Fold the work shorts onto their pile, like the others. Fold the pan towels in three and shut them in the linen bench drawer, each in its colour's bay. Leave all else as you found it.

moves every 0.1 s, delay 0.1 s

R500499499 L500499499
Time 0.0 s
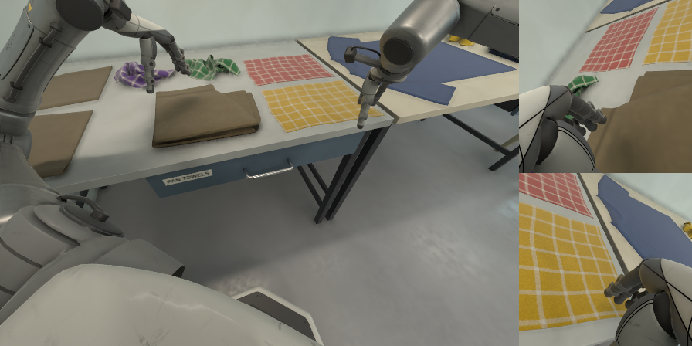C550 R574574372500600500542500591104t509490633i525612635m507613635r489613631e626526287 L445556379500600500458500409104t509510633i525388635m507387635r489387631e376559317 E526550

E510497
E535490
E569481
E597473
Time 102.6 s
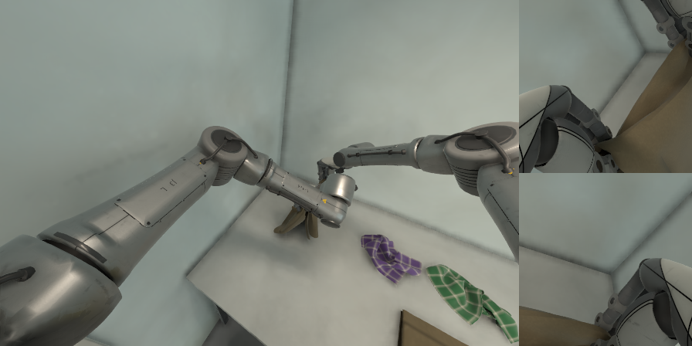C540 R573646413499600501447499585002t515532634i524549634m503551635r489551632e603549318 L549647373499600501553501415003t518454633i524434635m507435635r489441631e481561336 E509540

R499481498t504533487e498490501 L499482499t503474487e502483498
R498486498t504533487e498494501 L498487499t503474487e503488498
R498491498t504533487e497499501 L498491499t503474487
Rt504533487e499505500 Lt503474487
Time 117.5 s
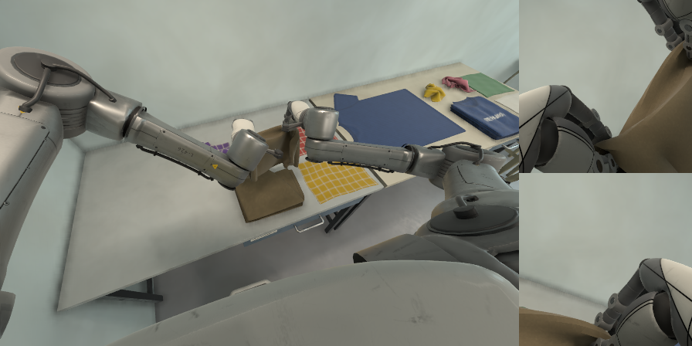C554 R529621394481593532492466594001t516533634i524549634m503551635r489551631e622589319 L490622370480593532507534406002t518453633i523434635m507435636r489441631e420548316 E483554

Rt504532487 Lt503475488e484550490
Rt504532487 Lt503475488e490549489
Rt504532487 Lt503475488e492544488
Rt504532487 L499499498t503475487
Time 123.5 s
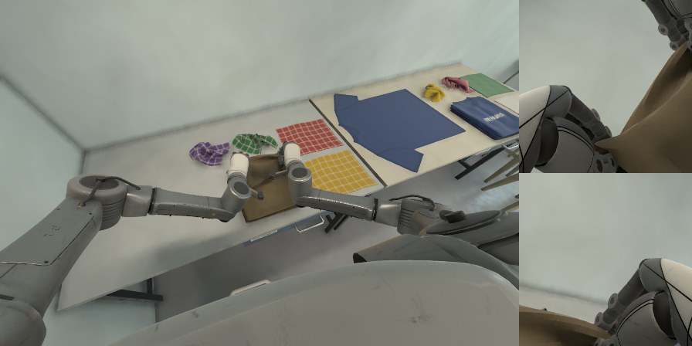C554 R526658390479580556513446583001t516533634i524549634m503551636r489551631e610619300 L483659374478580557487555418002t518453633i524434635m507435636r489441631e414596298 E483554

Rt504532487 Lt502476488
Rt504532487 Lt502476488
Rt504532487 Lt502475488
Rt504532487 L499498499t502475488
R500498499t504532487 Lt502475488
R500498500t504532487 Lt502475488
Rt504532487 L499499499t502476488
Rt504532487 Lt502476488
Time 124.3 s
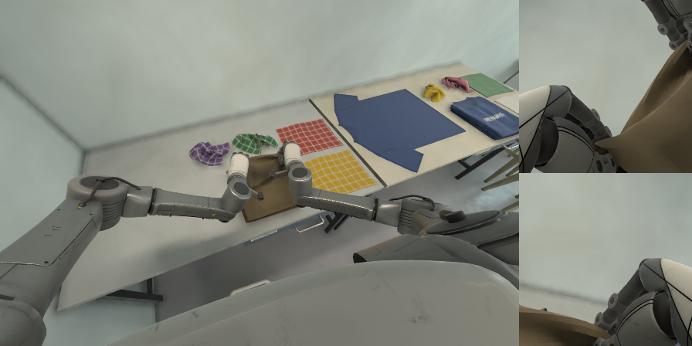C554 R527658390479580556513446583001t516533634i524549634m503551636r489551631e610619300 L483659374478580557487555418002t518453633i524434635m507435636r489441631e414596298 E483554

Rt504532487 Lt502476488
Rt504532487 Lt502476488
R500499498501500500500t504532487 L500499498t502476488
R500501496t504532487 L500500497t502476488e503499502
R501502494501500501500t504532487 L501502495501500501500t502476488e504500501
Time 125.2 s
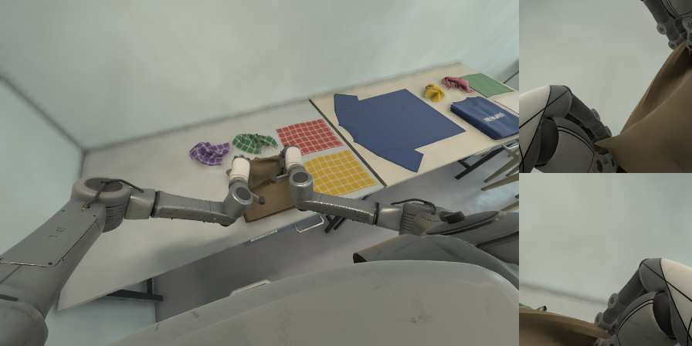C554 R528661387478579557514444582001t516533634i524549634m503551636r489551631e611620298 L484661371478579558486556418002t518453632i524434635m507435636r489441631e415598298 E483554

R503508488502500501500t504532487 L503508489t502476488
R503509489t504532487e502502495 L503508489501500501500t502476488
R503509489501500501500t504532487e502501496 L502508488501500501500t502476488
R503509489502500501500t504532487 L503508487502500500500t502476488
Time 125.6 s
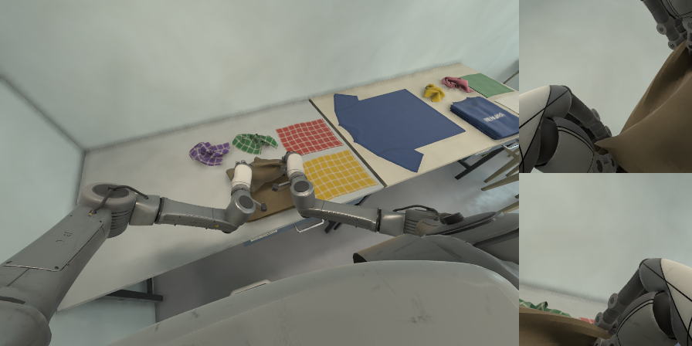C554 R529665383477577559514442581001t516533634i524549634m503551636r489551631e612621294 L486665367477577559485557419002t518453632i524434635m507435636r489441631e417601296 E483554

R503508489t504532487 L503508488502500500500t502476488
R503508489502500500500t504532487 L503508488t502476488
R503508489t504532487 L503508488501500501500t502476488
R503509488501500501500t504532487 L502509488502500501500t502476488
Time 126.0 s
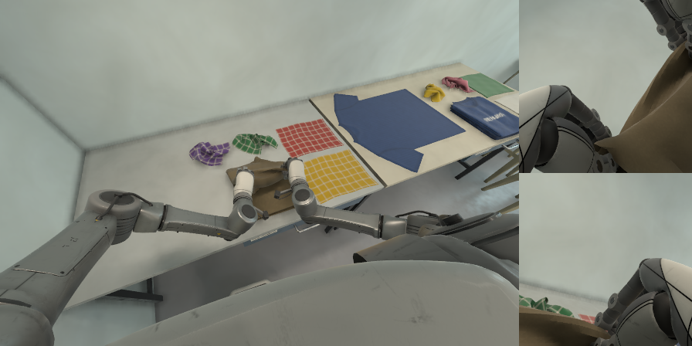C554 R531669379477576561515440579001t516533634i524549634m503551636r489551631e613622291 L488669363476576561485559421002t518453632i524434635m507435636r489441631e419605294 E483554

R503508489502500501500t504532487 L502509488t502476488e507507496
R503508489502500501500t504532487 L503509489502500501500t502476488e507506497
R503508489t504532487 L503509489t502476488e507507496
R503508489502500501500t504532487 L502509488501499500500t502476488e506508495
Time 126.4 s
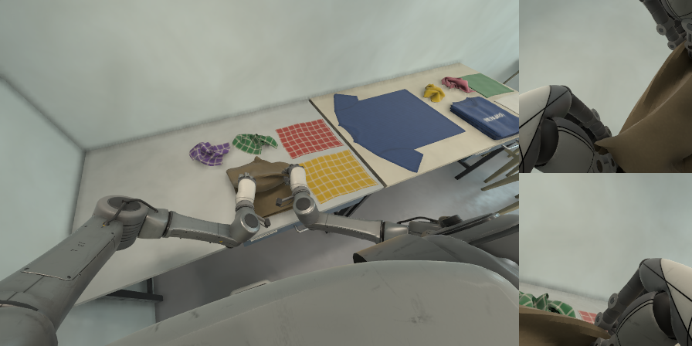C554 R533673374476574563515439578001t516533634i524549634m503551636r489551632e614623286 L490674358475574563484561422002t518453632i524434635m507435636r489441631e422609291 E483554

R503507489t504532487 L502509489502499500500t502476488
R503508489502500500500t504532487 L502509489502500501500t502476488
R503509489502500500500t504532487 L503509489t502476488
R504509488502500501500t504532487 L502509489502500501500t502476488
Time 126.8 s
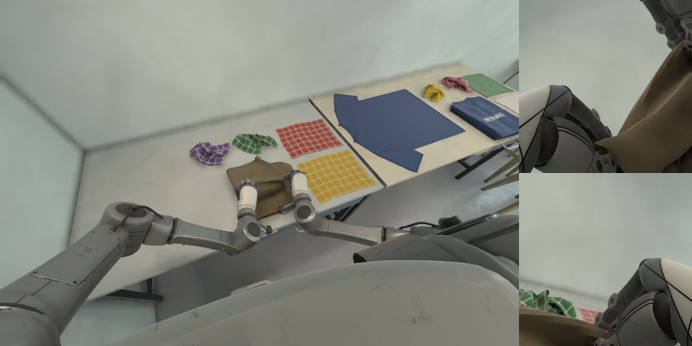C554 R534677371475572565516437576001t516533634i524549634m503551636r489551632e614624284 L491677354474572564484562424002t518453632i524434635m507435636r489441631e424612290 E483554

R504509488502500501500t504532487 L502508489t502476488
R503508489t504532487 L503508489502500500500t502476488
R503508489502500500500t504532487 L503508489502500501500t502476488
R503509488502500501500t504532487 L502509489502500501500t502476488
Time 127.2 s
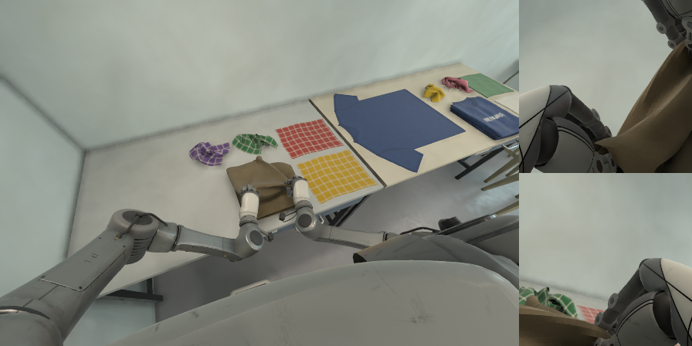C554 R535681367474570566517436575001t516533634i524549634m503551636r489551632e614625281 L492682350474570566484564425002t518453632i524434635m507435636r489441631e426616287 E483554

R503509488502500501500t504532487 L502509489t502476488
R503509489t504532487 L503508489502500500500t502476488
R503508490502500500500t504532487 L503508489502500501500t502476488e508506496
R504508490502500501500t504532487 L503508489t502476488e508506495
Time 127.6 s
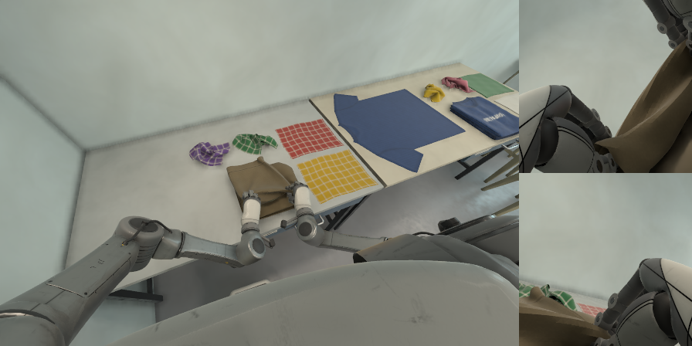C554 R537685362474568568517434573001t516533634i524549634m503551636r489551632e614626278 L494685346473568568483566427002t518453632i524434635m507435636r489441631e429620283 E483554

R504507491t504532487 L503507491501500500500t502476488e505508492
R503506492501500500500t504532487 L502506492501500500500t502476488e504509490
R501504494t504532487 L501504493501500500500t502476488e502509490
R500502496t504532487 L500502496t502476488e501506493
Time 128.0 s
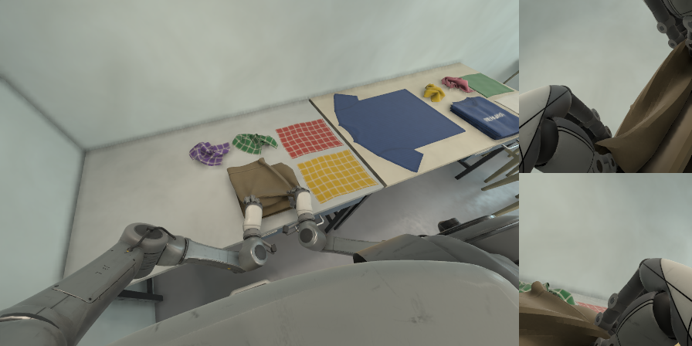C554 R538688359473567570518432571001t516533634i524549634m503551636r489551632e614627277 L495689343472567569482567428002t518453632i524434635m507435636r489441631e431623280 E483554

Rt504532487 Lt502476488
Rt504532487 Lt502476488
Rt504532487 Lt502476488
Rt504532487 Lt502476488
Rt504532487 Lt502476488
Rt504532487 Lt502476488
Rt504532487 Lt502476488
Rt504532487 Lt502476488
Rt504532487 Lt502476488
R501499498t504532487 L500499498t502476488
R501499497501500501500t504532487 L500499496501500501500t502476488
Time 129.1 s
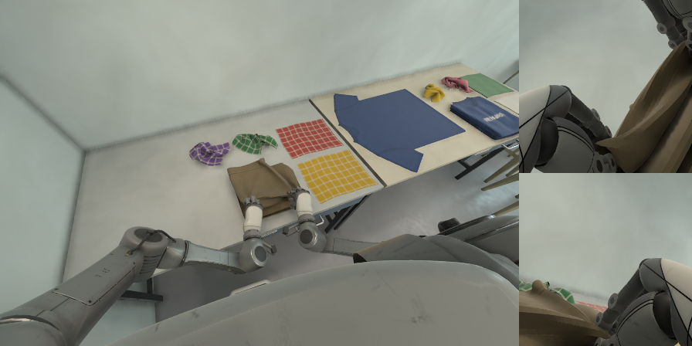C554 R538689359473567570518432571001t516533634i524549634m503551636r489551632e614627277 L495689343473566569482568428002t518453632i524434635m507435636r489441631e431624278 E483554

R502499495t504532487 L501499495t502476488
R502500494501500500500t504532487 L502500494501500500500t502476488
R502501493502501500500t504532487 L502501493502500500500t502476488
R503501493502501501500t504532487 L502501492502500501500t502476488
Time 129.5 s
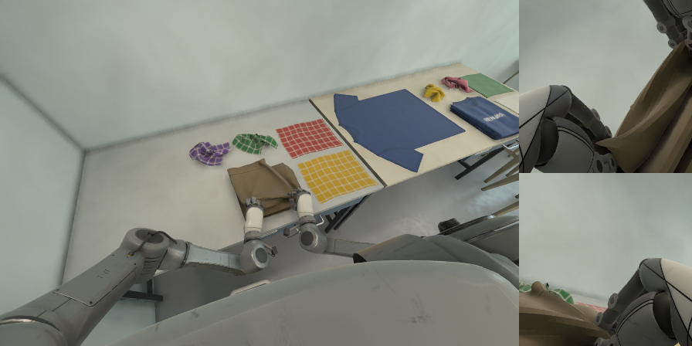C554 R539689358473566570518432571001t516533634i524549634m503551636r489552632e614627276 L496689342472566570482568429002t518453632i524434635m507435636r489441631e432625278 E483554

R504501492502500501500t504532487 L503500492502500501500t502476488
R504501492502500500500t504532487 L503500492502500501500t502476488e504506492
R503501493502500500500t504532487 L503501492502500500500t502476488e503507490
R502500493502500501500t504532487 L502501493502500500500t502476488e502507490
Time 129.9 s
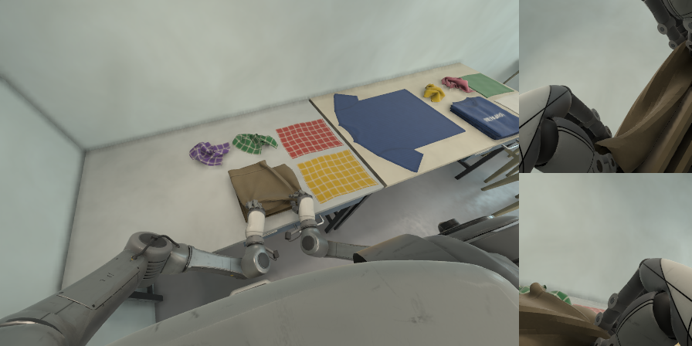C554 R541689355472563572519430569001t516533634i524549634m503551636r489552632e614627274 L497690339471563572481570431002t518453632i524434635m507435636r489441631e434627275 E483554

R502500494t504532487 L501500494t502476488
R502500495501500500500t504532487 L501499495501500501500t502476488
Rt504532487 Lt502476488
Rt504532487 Lt502476488
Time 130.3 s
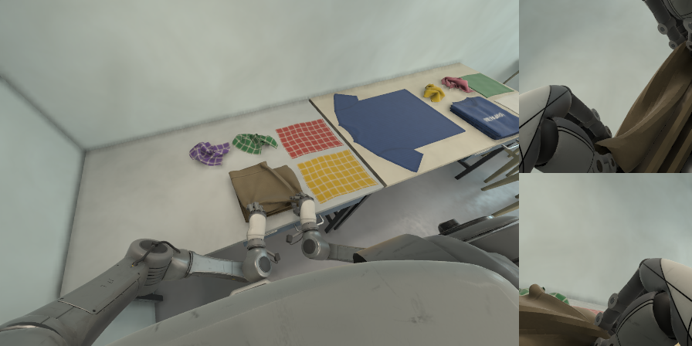C554 R542690353472561574520429567001t516533634i524549634m503551636r489552632e614627274 L498690337471561573480571433002t518453632i524434635m507435636r489441631e435629273 E483554

Rt504532487 Lt502476488
Rt504532487 Lt502476488
Rt504532487 Lt502476488
Rt504532487 Lt502476488
Rt504532487 Lt502476488
Rt504532487 Lt502476488
Rt502524491i498494497m503496496r500504500 Lt501485493i500513496m499506497r500497500
Rt500508497i500510501m503510499r500513501 Lt498504499i501501498m500497498r500491500
Rt499494500i501520501m502520500r500523501 Lt497519502i501492500m500490500r500489500
Rt498490501i500520501m501522501r500517499 Lt496522502i500490500m500490500r500491500
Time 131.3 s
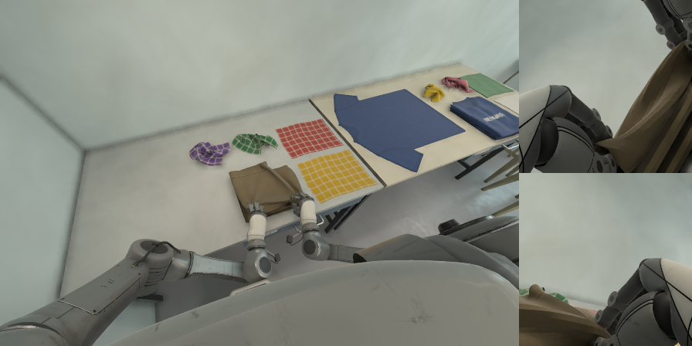C554 R542690353472561574520428567005t516536633i525556635m506559635r489560632e614627273 L498690337471561574480571433006t518456632i525433635m507433635r489435631e435629273 E483554

Rt498487501i499519499m500515499 Lt497521502i500490501m500492501r500491500
R499499499t499494500i500510499m500506499r500505499 Lt499508500i500496500m500497500
Rt500499500i500503499 Lt500501500
Ri500499501 Li500501500
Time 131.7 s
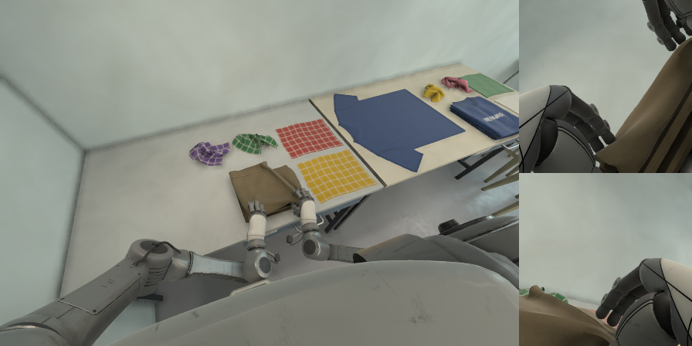C554 R542690353472561574520428567036t514524634i524577635m506576635r489574631e614627273 L498690337471561573480571433038t514477634i525423635m507424636r488425631e435629273 E483554

Ri500499501 Lt500498500
hold
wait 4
R500499497 L500499497
R500499495 L500499494
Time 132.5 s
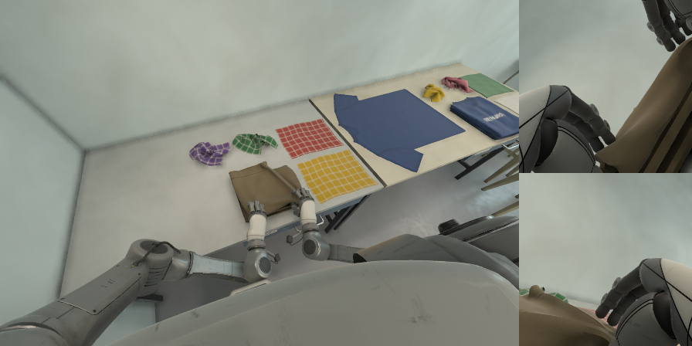C554 R542690353472561574520428567035t514525634i525576636m506576635r489577631e614627273 L498690337471561573480571433035t514475634i525424635m507424635r488424631e435629273 E483554

R501498493e502498500 L502498492
R502497491e504497499 L503498490501500499500
R503496489e505497496 L503497489
R503495487e506497494 L503496487e498505491
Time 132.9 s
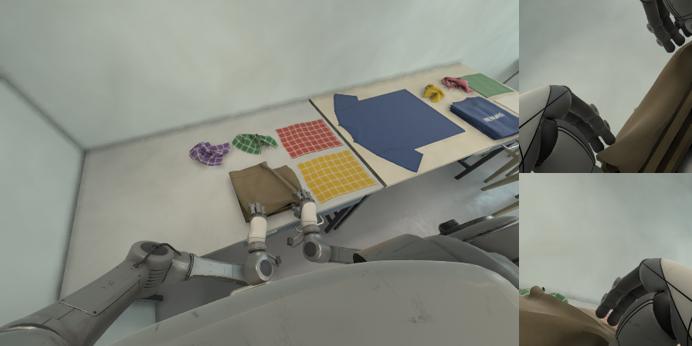C554 R542690351472561574520428567035t514525634i525576636m506576635r489577631e615626273 L499690334471561574480572433035t514475634i525424635m507424635r488424631e435630271 E483554

R503495487499500500500 L503495487e497506489
R503495488 L503495488499500500500e497506490
R503493488499500499500 L503494489498500499500
R503493489498500499500 L504493489498500499500
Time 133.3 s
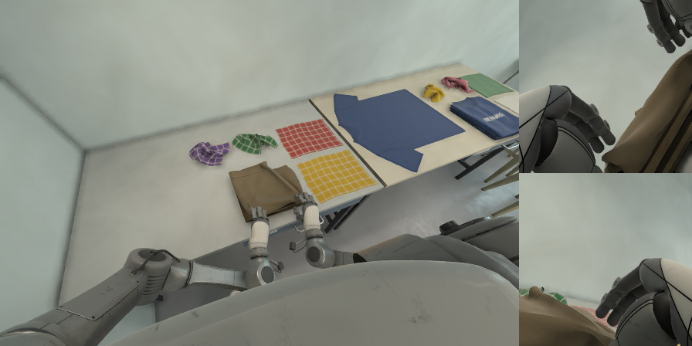C554 R544688346472562573520429568035t514525634i525576636m506576635r489577631e618625270 L501688329471562573481571433035t514475634i525424635m507424635r488424631e434632268 E483554

R503492490497500499500 L504492489498500499500
R504491490497500499500 L503492490498500499500
R504490490498500499500 L502491490497500499500
R502489490498500499500 L502490490497500499500
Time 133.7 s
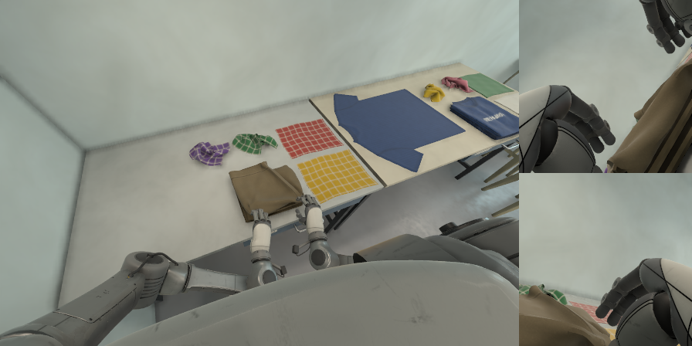C554 R546684341473566570518432571035t514525634i525576636m506576635r489577631e623621267 L503685325472565571482569430035t514475634i525424635m507424635r488424631e432632266 E483554

R502488490497500499500 L502489490498500499500
R502488491497500499500 L502489491498500499500e496502494
R502489492498500499500 L502489492498500499500e495503491
R502490492499500499500 L502489492498500499500e496503492
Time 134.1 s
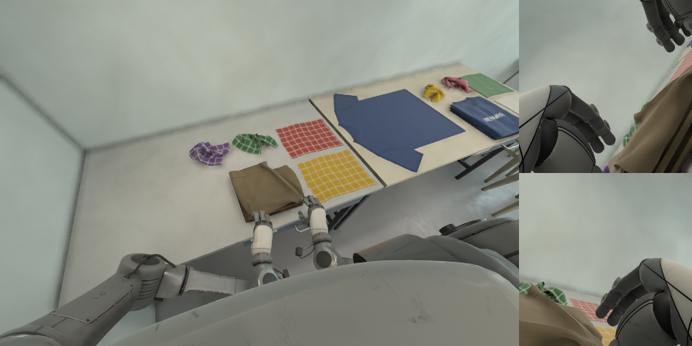C554 R547680338474569567517435574035t514525634i525576636m506576635r489577631e627618264 L504681321474569568483566427035t514475634i525424635m507424635r488424631e430633264 E483554

R502492494499500499500 L501491494498500499500e497502495
R501493496 L500494496
hold
R499498498500500500500
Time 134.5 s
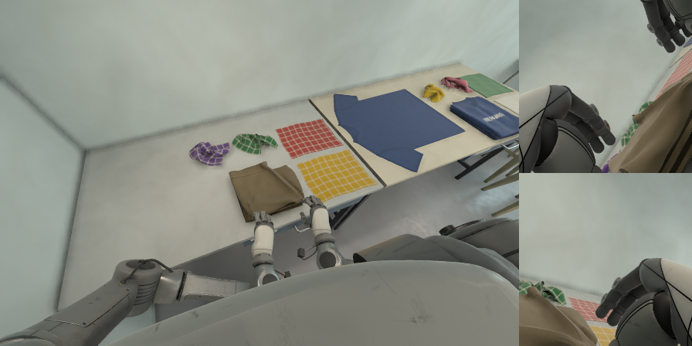C554 R548677336475571566516436575035t514525634i525576636m506576635r489577631e629617264 L505678319475571566484564425035t514475634i525424635m507424635r488424631e429634262 E483554

hold
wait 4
L500500499
hold
hold
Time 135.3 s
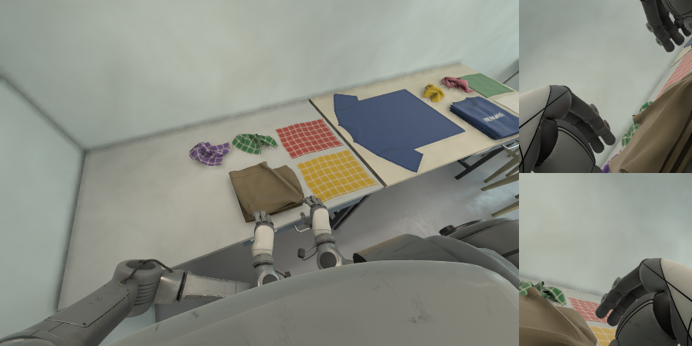C554 R548677335475571566516436575035t514525634i525576636m506576635r489577631e629617263 L505678319474570566484564425035t514475634i525424635m507424635r488424631e429634262 E483554

hold
L499498500499502500500t499503500i500497500m500497500r500496500
L498496502497503499500t499507500i500494500m500494500r500493500
L498495505495505499500t498510500i500491500m500491500r500490500
L498495507494507499500t498511500i500489500m500490500r500490500
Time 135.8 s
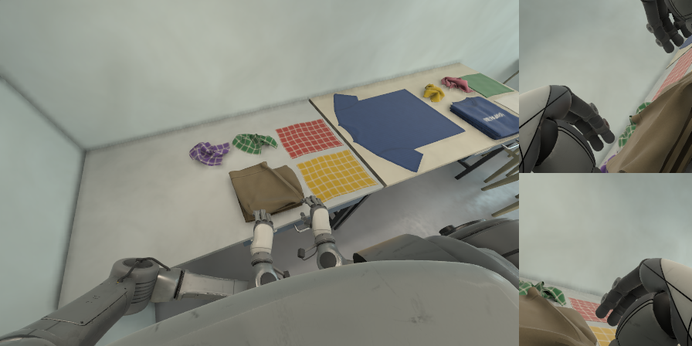C554 R548677335475571566516436575035t514525634i525576636m506576635r489577631e629617263 L505677320477573565482562424043t514479634i525420635m507419635r488419631e428633263 E483554

L498495508492509499500t498511500i500489500m500489500r500489500
L498494509491510499500t498511500i500489500m500489500r500489500
L498494510491511499500t498511500i500489500m500489500r500489500
L499495511491511498500t498510499i500489500m500489500r500489500e480480520
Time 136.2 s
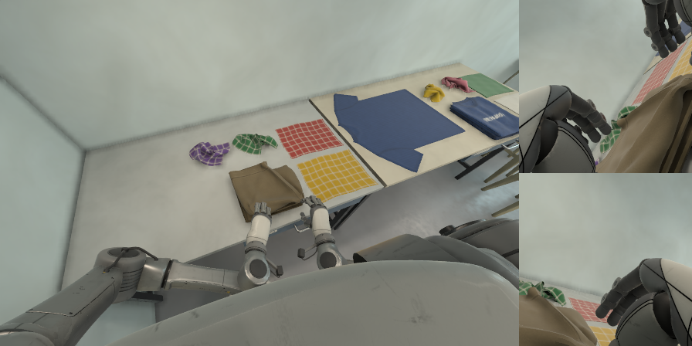C554 R548677335475571566516436575035t514525634i525576636m506576635r489577631e629617263 L505675324487581557470552420075t511495634i525403636m507404636r488403631e418626270 E483554

L499496512491511498500t498510499i500489500m500489500r500489500e482479521
L499497512491510499500e483479519
L500497512491510499500e485479518
L501498512491510498500e487478518
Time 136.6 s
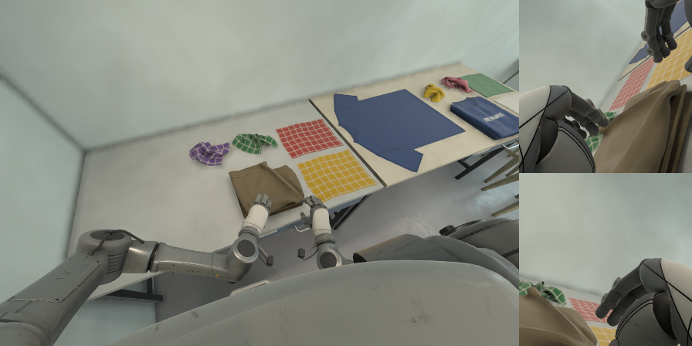C554 R548677335475571566516436575035t514525634i525576636m506576635r489577631e629617263 L505675329496588548460543419095t510504634i525393636m507393636r488392632e412620276 E483554

L501498512491511498500
L501498512491511499500
L502498512490510500500
L503498512490510501500
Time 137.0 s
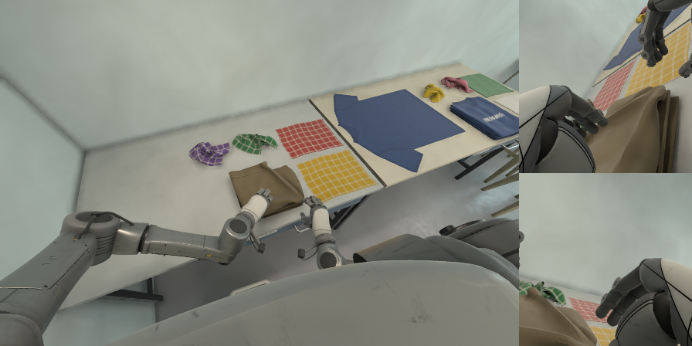C554 R548677335475571566516436575035t514525634i525576636m506576635r489577631e629617263 L506675333504593536448532421096t510505633i525392636m507393636r488392631e407611284 E483554

L504500513491510502500
R500499499 L505502513491510503500
L506504513491510503500
L506506514491510503500e514472526
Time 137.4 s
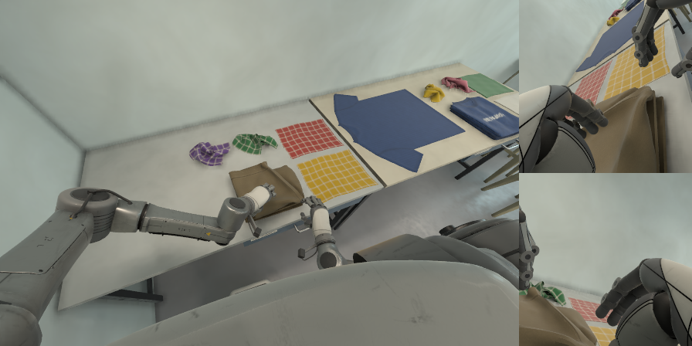C554 R549677335475571566516436575035t514525634i525576636m506576635r489577631e629617263 L508676339504598521436519426096t510505633i525392636m507393636r488392631e408600293 E483554

L507508515491511503500
L506508515491510503500
L506508513492509503500
L506507511494508502500
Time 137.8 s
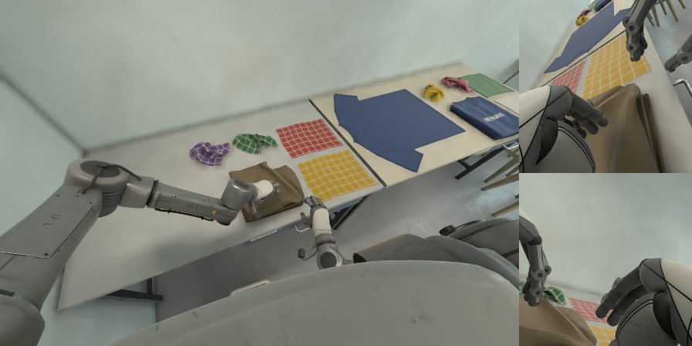C554 R549677335475571566517436575035t514525634i525576636m506576635r489577631e629616263 L511680345502600507424506435096t510505633i525392636m507393636r488392631e415589304 E483554

L505505508495506502500
L503503505496504501500
L501501502
hold
